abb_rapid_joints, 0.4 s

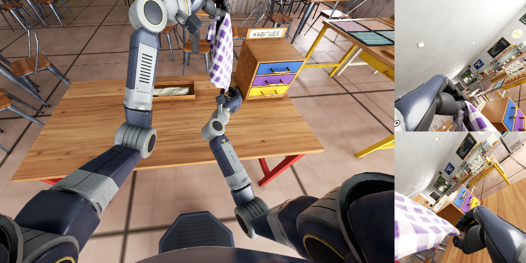R joints -22 15 2 92 -73 -57 152, 616 -190 238, 99 7 -10, 7 -100 0, 19, tips 15 30 124, 21 64 125, 4 64 126, -13 64 122, -28 66 109. L joints -15 69 -8 72 48 -54 -23, 629 -139 521, 47 -67 -57, -33 47 -82, 0, tips 14 -40 125, 22 -51 126, 2 -50 126, -13 -47 121, -28 -49 109. Torso joints 591. Base. Head -6 54. Camera 106 -8 662, 58 -6 -81, -10 -100 0
T_ROB_R: MoveAbsJ [-22.2,15.4,2.0,92.2,-72.6,-57.2,152.1], vmax, fine, tool0;
T_ROB_R: g_MoveTo 18.7;
T_ROB_R: Set_thumb [14.9,30.4,124.2];
T_ROB_R: Set_index [21.1,64.2,125.4];
T_ROB_R: Set_middle [4.3,64.1,125.6];
T_ROB_R: Set_ring [-12.6,63.5,121.9];
T_ROB_R: Set_little [-27.8,65.8,108.9];
T_ROB_L: MoveAbsJ [-14.7,69.0,-7.6,71.8,48.0,-53.9,-23.0], vmax, fine, tool0;
T_ROB_L: g_MoveTo 0.0;
T_ROB_L: Set_thumb [14.2,-40.3,125.1];
T_ROB_L: Set_index [21.6,-50.8,125.8];
T_ROB_L: Set_middle [2.1,-50.2,126.3];
T_ROB_L: Set_ring [-12.6,-46.9,121.2];
T_ROB_L: Set_little [-28.0,-49.0,109.3];
Set_torso [591.4];
Set_base [0.0,0.0,0.0];
Set_head [-5.6,54.4];

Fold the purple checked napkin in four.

T_ROB_R: g_MoveTo 10.4;
T_ROB_R: Set_thumb [14.9,34.4,124.2];
T_ROB_R: Set_index [21.1,59.0,124.9];
T_ROB_R: Set_middle [4.3,59.1,125.6];
T_ROB_R: Set_ring [-12.6,59.8,121.9];
T_ROB_R: Set_little [-27.8,62.2,108.9];
T_ROB_L: Set_thumb [18.6,-74.2,108.5];
T_ROB_L: Set_index [18.9,-31.6,117.0];
T_ROB_L: Set_middle [4.9,-40.0,120.7];
T_ROB_L: Set_ring [-12.6,-47.3,121.1];
T_ROB_L: Set_little [-27.8,-49.8,109.3];
